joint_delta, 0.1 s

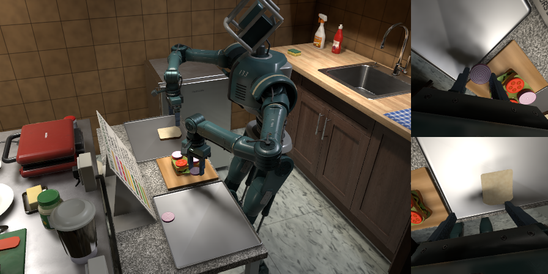R joints 89 39 -91 115 -91 89 71, 393 -119 132, 0 0 -100, 10 -100 0, 110. L joints 67 65 -73 123 -100 92 -87, 371 261 96, 0 0 -100, 59 -81 0, 45. Torso joints 454. Base. Camera 601 1332 915, -21 -83 -52, -97 24 0

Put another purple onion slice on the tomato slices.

R500500500500500500500500 L522391504461497541632499 B500500500
